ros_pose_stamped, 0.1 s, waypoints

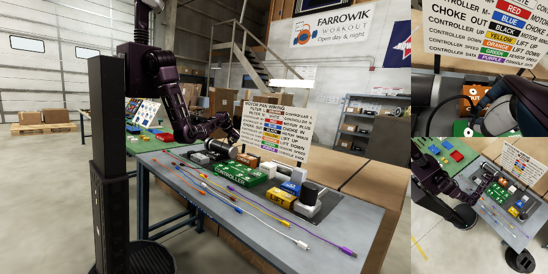R 534 -174 160, 17 32 -93, 88 -48 -1, 2, tips 13 28 104, 13 49 105, 6 38 52, -8 36 47, -18 35 43. Base. Camera -332 -933 463, 64 73 -24, 77 -64 8
pose: {position: {x: 0.5336, y: -0.1737, z: 0.1597}, orientation: {x: -0.846, y: -0.500, z: -0.157, w: 0.096}}
gripper: {position: 0.0025}
thumb: {thumb_x: 0.0128, thumb_y: 0.0284, thumb_z: 0.1044}
index: {index_x: 0.0133, index_y: 0.0488, index_z: 0.1052}
middle: {middle_x: 0.0058, middle_y: 0.0382, middle_z: 0.0525}
ring: {ring_x: -0.0081, ring_y: 0.0358, ring_z: 0.0471}
little: {little_x: -0.0182, little_y: 0.0352, little_z: 0.0428}
base: {forward: 0.0000, left: 0.0000, turn_left: 0.000}

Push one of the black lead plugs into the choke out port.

pose: {position: {x: 0.5847, y: -0.1710, z: 0.1701}, orientation: {x: -0.833, y: -0.492, z: -0.216, w: 0.129}}
gripper: {position: 0.0002}
thumb: {thumb_x: 0.0138, thumb_y: 0.0422, thumb_z: 0.0993}
index: {index_x: 0.0154, index_y: 0.0352, index_z: 0.1001}
middle: {middle_x: 0.0058, middle_y: 0.0382, middle_z: 0.0524}
ring: {ring_x: -0.0082, ring_y: 0.0351, ring_z: 0.0477}
little: {little_x: -0.0176, little_y: 0.0342, little_z: 0.0436}
base: {forward: 0.0005, left: 0.0005, turn_left: 0.000}
